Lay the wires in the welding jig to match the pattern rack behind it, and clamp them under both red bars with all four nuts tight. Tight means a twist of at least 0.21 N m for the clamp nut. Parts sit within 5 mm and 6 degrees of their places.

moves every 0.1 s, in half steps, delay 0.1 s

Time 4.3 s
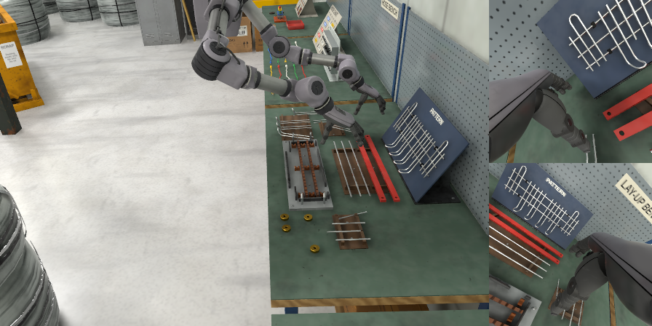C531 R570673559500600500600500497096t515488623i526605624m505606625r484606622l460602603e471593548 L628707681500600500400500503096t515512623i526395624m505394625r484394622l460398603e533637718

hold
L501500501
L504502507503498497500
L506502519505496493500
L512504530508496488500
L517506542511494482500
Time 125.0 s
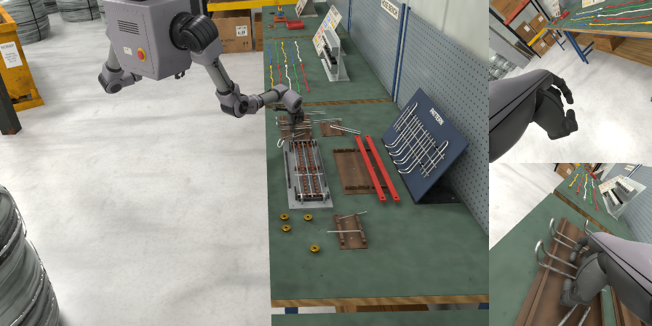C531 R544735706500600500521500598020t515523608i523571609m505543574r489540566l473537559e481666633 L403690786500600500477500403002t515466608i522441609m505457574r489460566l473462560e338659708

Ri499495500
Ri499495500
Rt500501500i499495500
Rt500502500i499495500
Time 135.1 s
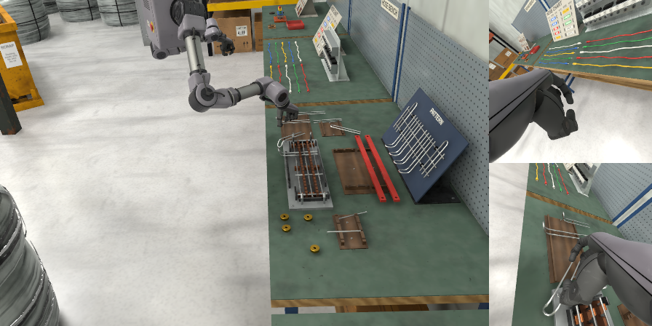C531 R533716684492600502557503582021t515521609i523572610m505543574r489540566l473538559e451657631 L465690871500600500440500420002t515466608i522441609m505457574r489460566l473462560e374659826

R521500573499478496500
R528500589500472494500
R532498602500470494500
R530498606499470493500
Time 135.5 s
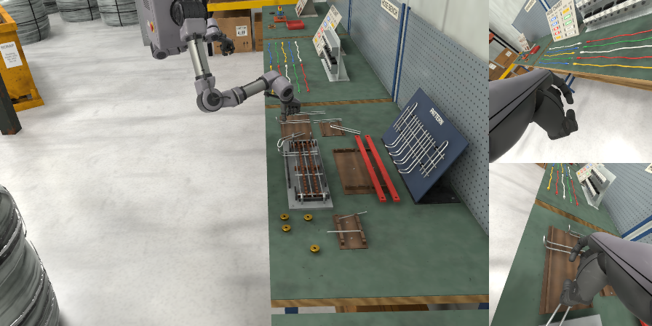C531 R539716702495600501541501591021t515521609i523572610m505543574r489540566l473538559e457668653 L465690871500600500440500420002t515466608i522441609m505457574r489460566l473462560e374660825

R530500606499468493500
R526508587499474496500
R520516563499480496500
R510528534
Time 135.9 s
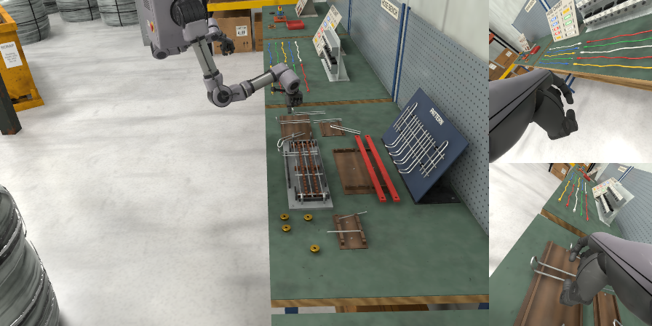C531 R544718721499600500522500598021t515521609i523572610m505543574r489540566l473538559e465671676 L465690871500600500440500420002t515466608i522441609m505457574r489460566l473462560e374660825

R502534511499496499500
R500524500
hold
R500500500
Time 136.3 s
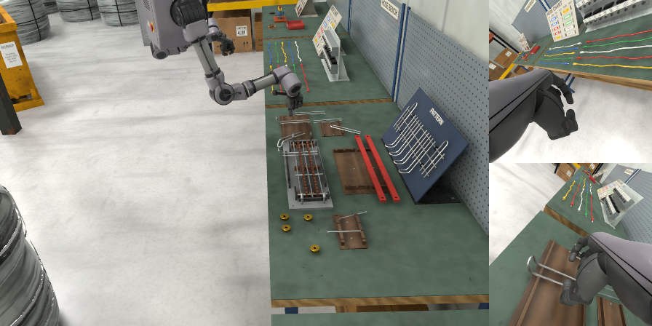C531 R545722722500600499520501598021t515521609i523572610m505543574r489540566l473538559e465671679 L465690871500600500440500420002t515466608i522441609m505457574r489460566l473462560e374659826

hold
R499502499
R500518500
R499536499
R497544500
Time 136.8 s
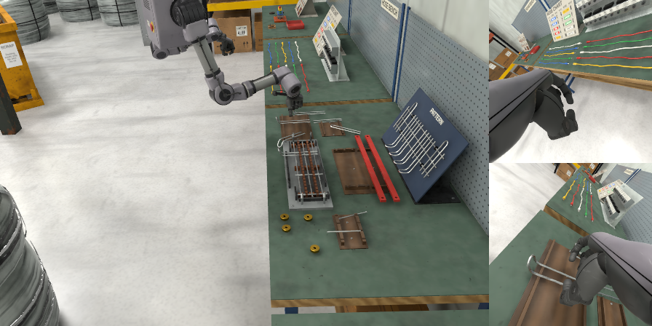C531 R545725722500600499520501598021t515521609i523572610m505543574r489540566l473538559e465671679 L465690871500600500440500420002t515466608i522441609m505457574r489460566l473462560e374659826

R497544500
R500536500
R500522500
R500514500
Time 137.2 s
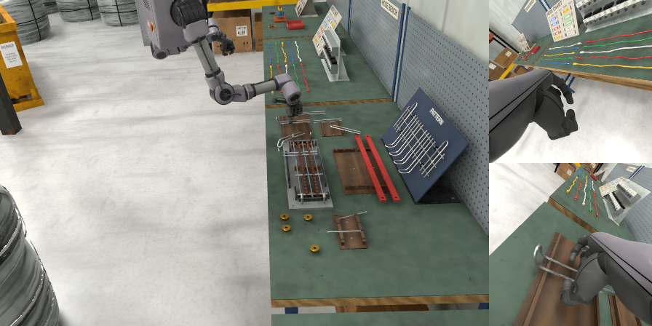C531 R544733722500600499520501598021t515521609i523572610m505543574r489540566l473538559e466671680 L465690871500600500440500420002t515466608i522441609m505457574r489460566l473462560e374659826

R499512499
hold
R500502500
Rt500502500i500498500
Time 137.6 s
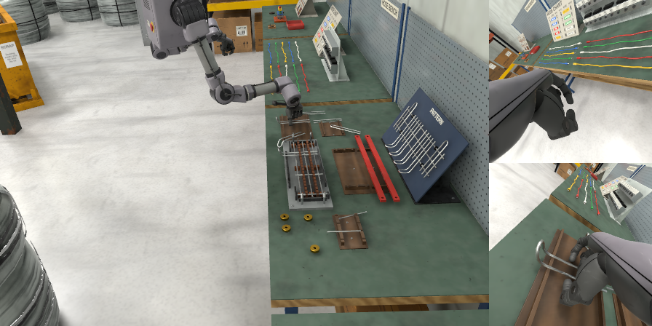C531 R544735722500600499520501598021t515521609i523572610m505543574r489540566l473538559e466671680 L465690871500600500440500420002t515466608i522441609m505457574r489460566l473462560e374659826

Rt500506500i499495500
hold
Rt500503500i499495500
Ri499495500
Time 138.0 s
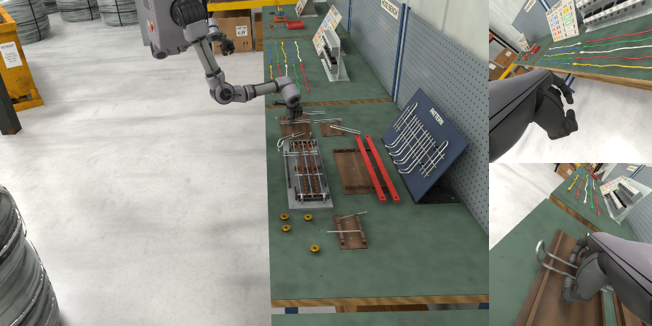C531 R544735722500600499520501598014t515527609i523567610m505543574r489540566l473538559e466671680 L465690871500600500440500420002t515466608i522441609m505457574r489460566l473462560e374659826

Rt500500499i499495500
Rt500502500i500500499
Rt501500499i500499499
Rt501502499i500497498m500500497r500500497l500500498
hold
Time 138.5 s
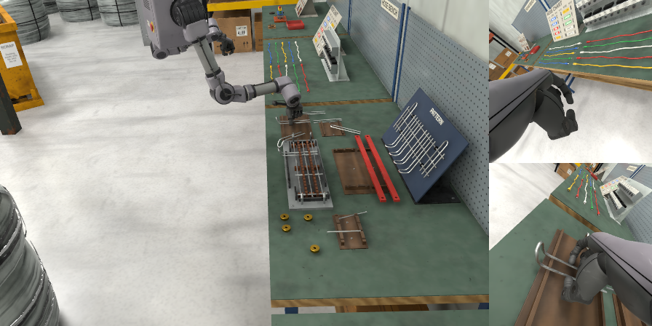C531 R544735722500600499520501598013t515526609i522564609m505543574r489540566l473538559e466671680 L465690871500600500440500420002t515466608i522441609m505457574r489460566l473462560e374659826

Rt500504499i500495499m500500497r500500497l500500497
Rm500500497r500500497
Rt500504499m500500497l500500498
Ri500496499m500500497r500500497l500500498
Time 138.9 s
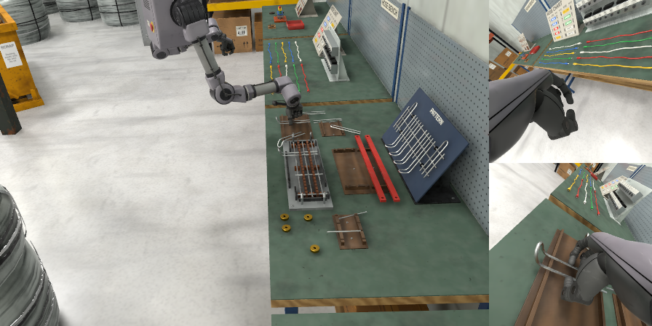C531 R544735722500600499520501598012t515526608i522562609m505543570r489540562l473538556e466671680 L465690871500600500440500420002t515466608i522441609m505457574r489460566l473462560e374659826

Rm500500497r500501497l500500498
R500500500m500500497l500501498
R500492500m500501499r500501500
R500482500l500501500
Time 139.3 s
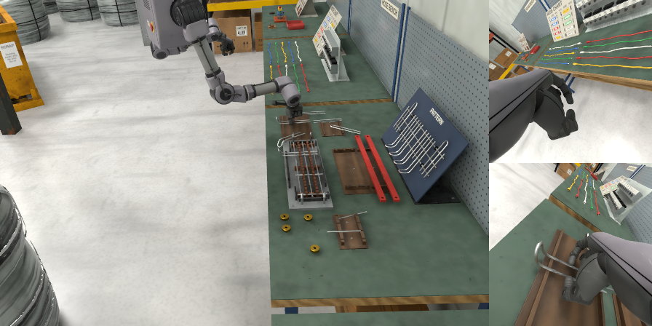C531 R544735722500600499520501598011t515527608i522562610m505543566r488541558l473538554e465671680 L465690871500600500440500420002t515466608i522441609m505457574r489460566l473462560e374659826

R500468500t501505499i500495498m500500502r500500502
R501452499t501506498i500494497m500500501r500500501
R500432497t501507498i500493497
R500420492
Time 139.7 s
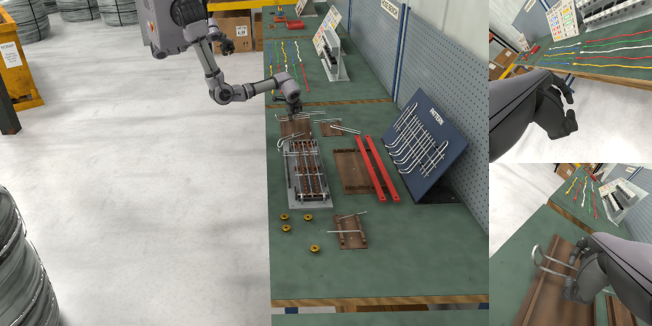C531 R544726722500600499520501598011t515527609i522562610m505544567r488541560l473539554e464671678 L465690871500600500440500420002t515466608i522441609m505457574r489460566l473462560e374659826

R498430466t501509497i499492497m500500499r500500499l500500499
R497448435
R497472405t501510496i499491495m500500498r500501498l500501498
R496492387
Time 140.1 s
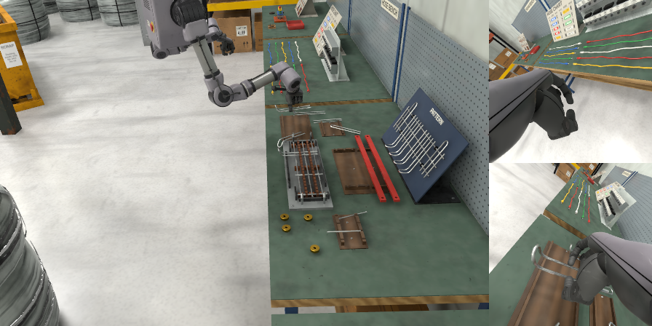C531 R544713713500600499520501598011t515527609i522562610m505544567r488541559l473539553e465669663 L465690871500600500440500420002t515466608i522441609m505457574r489460566l473462560e374659826

R495500377t502511495i499489494m500501498r500501498
R495500380
R495500380m500501498r500501498l500500499
R496500378
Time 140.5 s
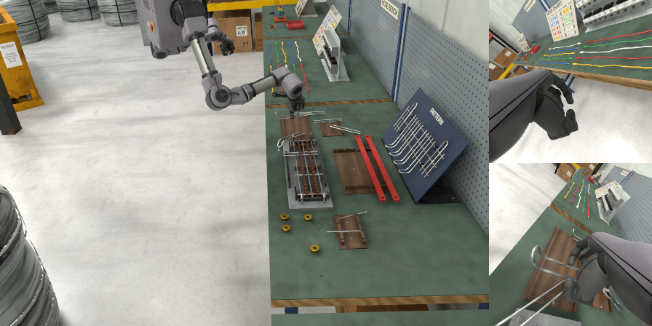C531 R543713687500600499520501598011t514527609i522561610m505545564r488543557l472540552e465657634 L465690871500600500440500420002t515466608i522441609m505457574r489460566l473462560e374659826

R496500375
R495500380
R493502381
R495500380
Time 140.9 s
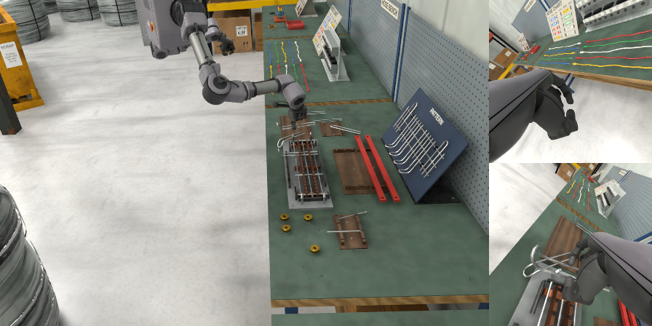C531 R542713661500600499520501598012t514527609i522561610m505545563r488543556l472540551e466636614 L465690871500600500440500420002t515466608i522441609m505457574r489460566l473462560e374659826

R496500378
R496500381
R493504384501500501500
R494512394
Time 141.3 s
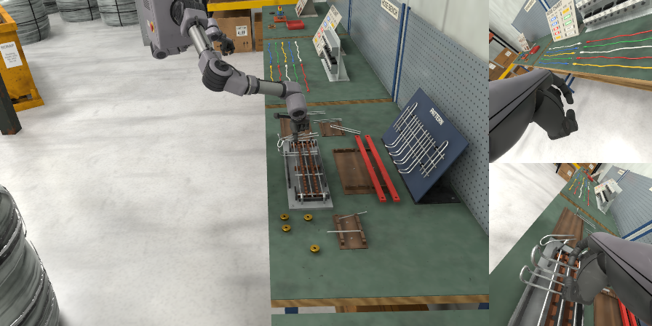C531 R541713635500600499520500598012t514527609i522561610m505545563r488543556l472540551e470624608 L465690871500600500440500420002t515466608i522441609m505457574r489460566l473462560e374659826

R498536428
R499560463
R496566490
R499554501
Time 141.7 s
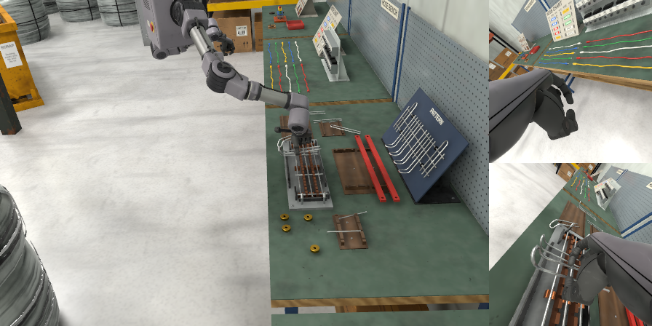C531 R541722621500600501520499598012t514527609i522561610m505545563r488543556l472540551e473634615 L465690871500600500440500420002t515466608i522441609m505457574r489460566l473462560e374659826

R501530501
hold
hold
hold
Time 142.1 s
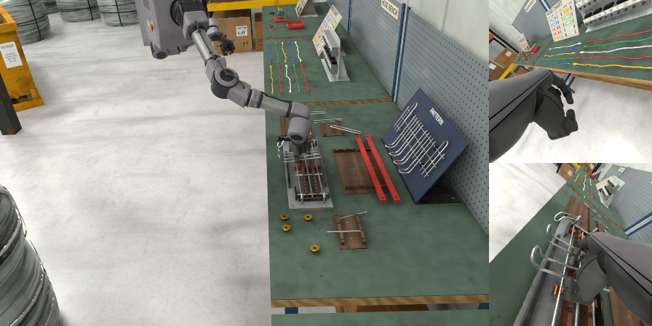C531 R541727621500600500520500598012t514527609i522561610m505545563r488543556l472540551e474638618 L465690871500600500440500420002t515466608i522441609m505457574r489460566l473462560e374659826

hold
R500502500498502504500
R501504501498502510500
R501508504498502515500
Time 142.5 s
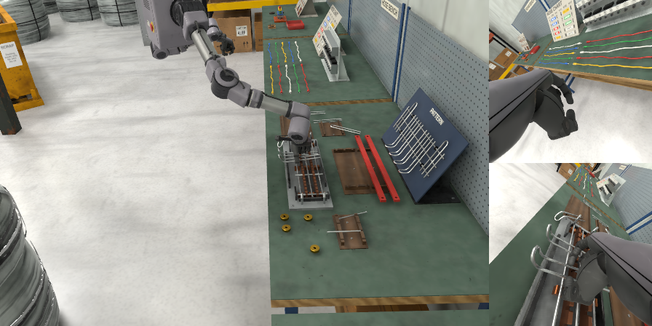C531 R541727621496600499521501598012t514527609i522561610m505545563r488543556l472540551e475638620 L465690871500600500440500420002t515466608i522441609m505457574r489460566l473462560e374659826

R501508504498502518500
R500510503
R500510500498500504500
R499512499
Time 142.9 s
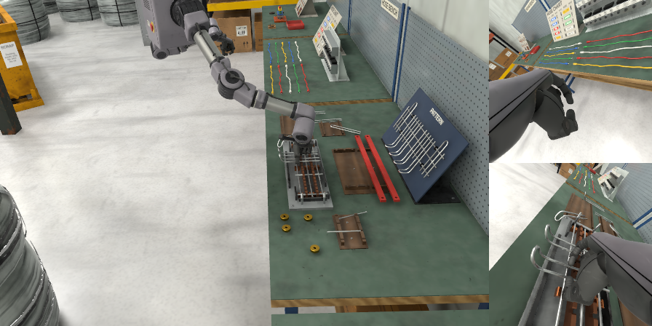C531 R540730622488599498522504598012t514527609i522561610m505545563r488543556l472540551e480641625 L465690871500600500440500420002t515466608i522441609m505457574r489460566l473462560e374659826

R500510500
Rt503511496m500500499
Rt502506498i500494497
Rt500501500i500499500m500500501
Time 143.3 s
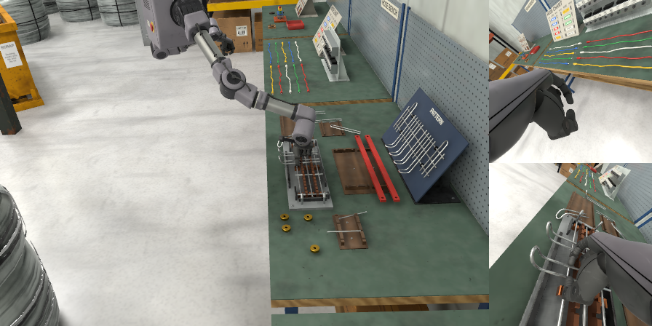C531 R540731622488599498522505598012t514527609i522562610m505545562r488543556l472540551e481642626 L465690871500600500440500420002t515466608i522441609m505457574r489460566l473462560e374659826

Rt500499500i500501500m500500501
hold
Rt500498500i500501500
Rt500498500i500501500
Rt500495500i501505500
Rt501497500i501508500m500499504r500498504l500499504
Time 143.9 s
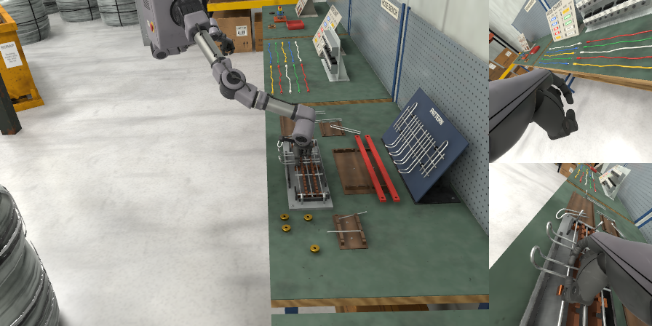C531 R540731622488599498522505598015t514525609i522563610m505545564r488543556l472540551e480642626 L465690871500600500440500420002t515466608i522441609m505457574r489460566l473462560e374659826

Rt501499500i501506500m500498507r500497506
Rt501501500i500502500m500498508r500497507l500499505
Rm500500506r500499506l500499504
Rt500501500m500500504r500500504l500499504
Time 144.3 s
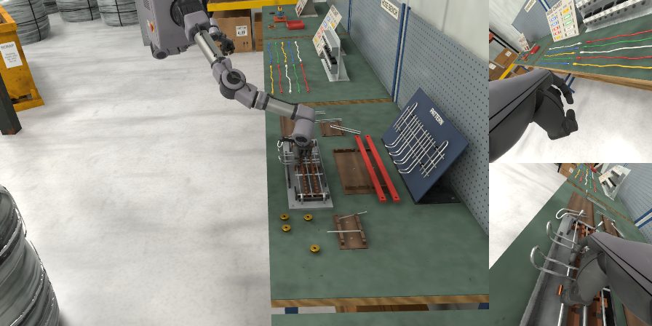C531 R540731622488599498522505598019t515523609i523570610m505543571r489540562l473539556e481642626 L465690871500600500440500420002t515466608i522441609m505457574r489460566l473462560e374659826

hold
Rr500500501
Rr500500501
R500490500
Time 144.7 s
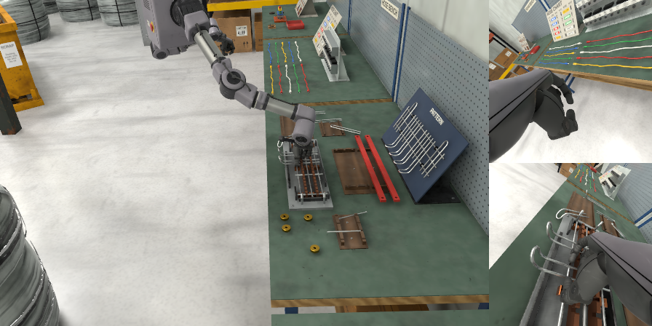C531 R540731622488599498522505598018t515524609i523569610m505543574r489540566l473538559e481642626 L465690871500600500440500420002t515466608i522441609m505457574r489460566l473462560e374659826

R500472500
R501452501t500497500i500503500
R504434507
R507438531
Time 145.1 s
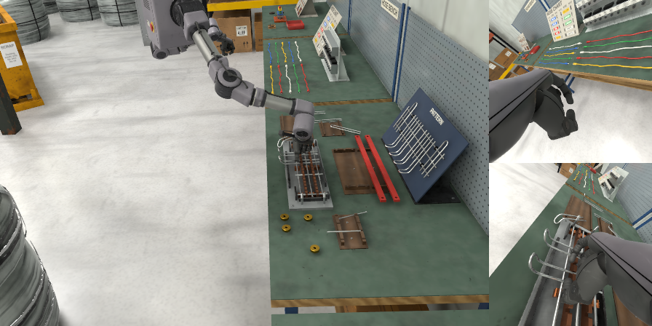C531 R541721622488599498522505598021t515522609i523571610m505543574r489540566l473538559e475636618 L465690871500600500440500420002t515466608i522441609m505457574r489460566l473462560e374659826

R514458568501500499500
R520482598503500497500
R524494611503500497500
R528498619502500496500
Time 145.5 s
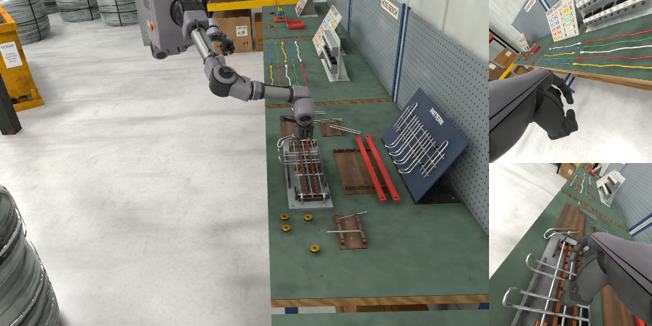C531 R544716641489599498521504598022t515521609i523572610m505543574r489540566l473538559e473637617 L465690871500600500440500420002t515466608i522441609m505457574r489460566l473462560e374659826

R529500620502500496500
R527500617502500496500
R527500617502500496500
R527500620502500496500
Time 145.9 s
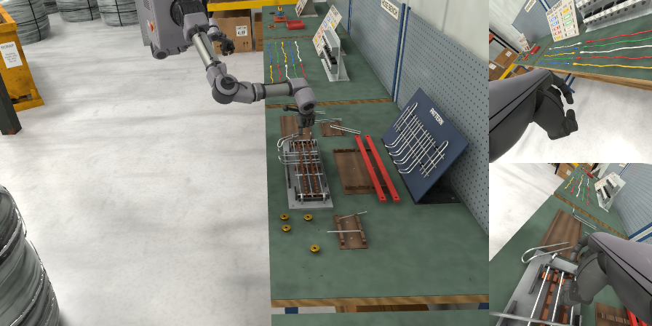C531 R550716666492600499522503598022t515521609i523572610m505543574r489540566l473538559e474650631 L465690871500600500440500420002t515466608i522441609m505457574r489460566l473462560e374660825

R527500617502500496500
R527500614502500496500
R527500617502500496500
R527500617500500494500
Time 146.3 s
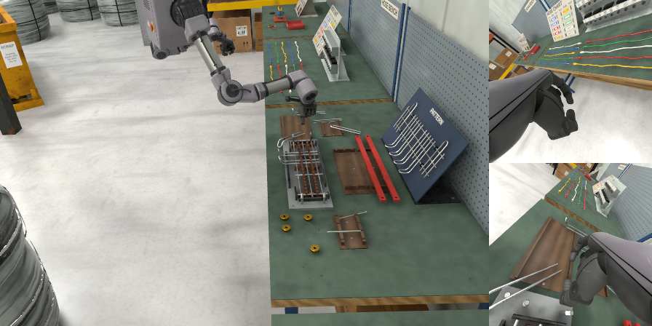C531 R556716692495600500522501598022t515521609i523572610m505543574r489540566l473538559e477661652 L465690871500600500440500420002t515466608i522441609m505457574r489460566l473462560e374660825

R527498617
R527500617500498497500
R528500616502498496500
R527498617500500494500
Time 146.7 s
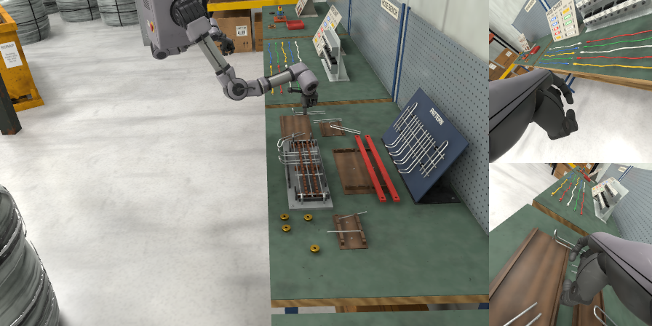C531 R562716717497600501521500598022t515521609i523572610m505543574r489540566l473538559e482664676 L465690871500600500440500420002t515466608i522441609m505457574r489460566l473462560e374660825

R527498617
R524502611500500494500
R522508594
R513520564
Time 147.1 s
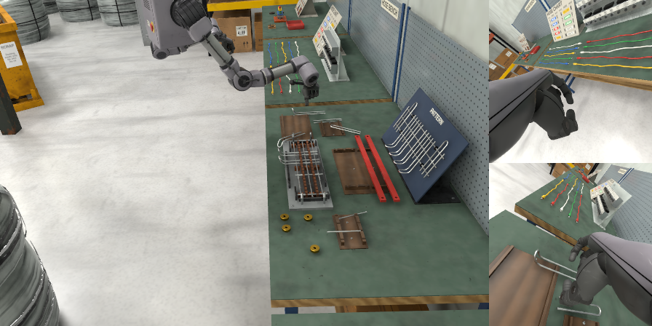C531 R567717740500600501521499598022t515521609i523572610m505543574r489540566l473538559e487660696 L465690872500600500440500420002t515466608i522441609m505457574r489460566l473462560e374660825

R507534534
R503536509
R499520499
hold
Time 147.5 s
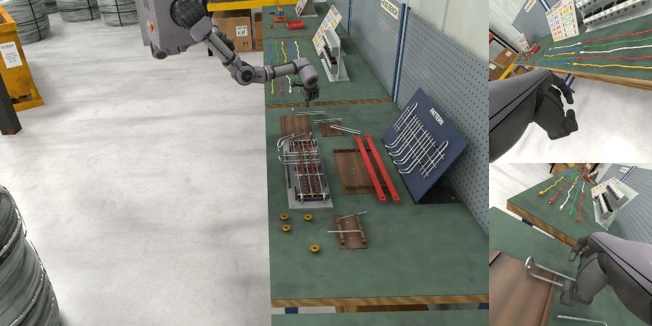C531 R568722744500600501521499598022t515521609i523572610m505543574r489540566l473538559e489658700 L465690871500600500440500420002t515466608i522441609m505457574r489460566l473462560e374659826

hold
R499518499
R499536499499500499500
R497546497497500500500
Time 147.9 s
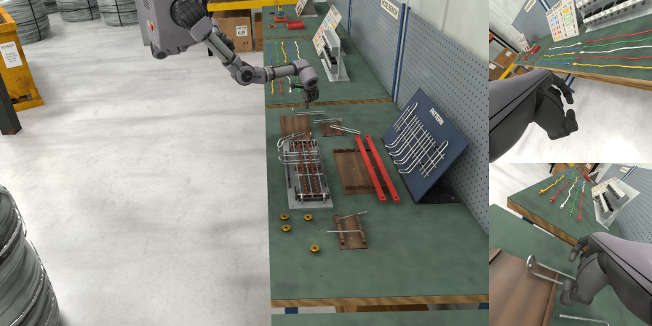C531 R567726744501600501521499598022t515521609i523572610m505543574r489540566l473538559e490658700 L465690871500600500440500420002t515466608i522441609m505457574r489460566l473462560e374659826

R497544500
R497534500
R500520500
R500514500
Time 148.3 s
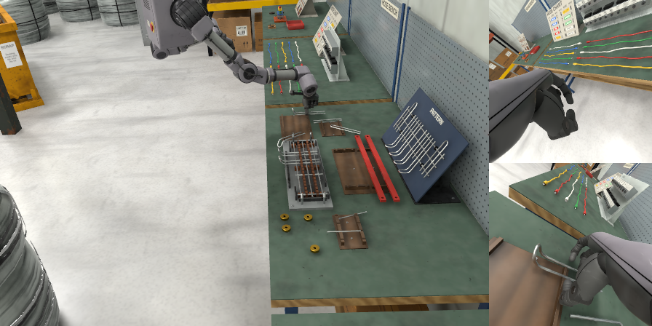C531 R567733744500600500521500598022t515521609i523572610m505543574r489540566l473538559e492656702 L465690871500600500440500420002t515466608i522441609m505457574r489460566l473462560e374659826

R500512500
R500506500
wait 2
Rt500504500i499496500
Rt500506500i499495500
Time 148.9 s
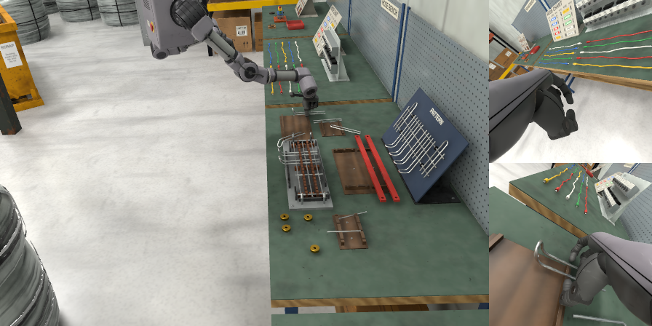C531 R567735744501600500521500598022t515521608i523572610m505543574r489540566l473538559e493655702 L465690871500600500440500420002t515466608i522441609m505457574r489460566l473462560e374659826

Rt500505500i499495500
Ri499495500
Ri499495500
Rt500501500i499494499
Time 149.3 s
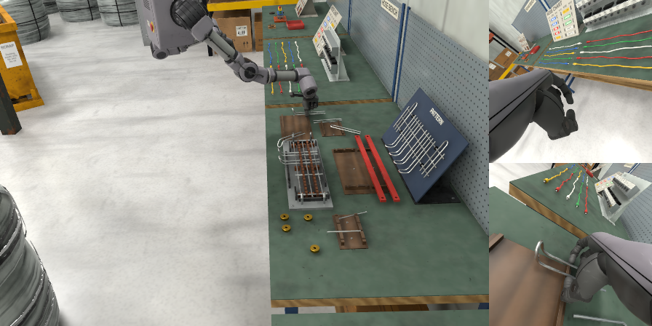C531 R567735744500600500521500598014t515526608i523566610m505543574r489540566l473538559e493655702 L465690871500600500440500420002t515466608i522441609m505457574r489460566l473462560e374659826

Rt500502500i499494499
R500502500t500499500i500499499
Rt501502499i500497498m500500499r500500499l500500499
Rt501503499i500497498m500500497r500500497l500500497
Rt501504499i500496498
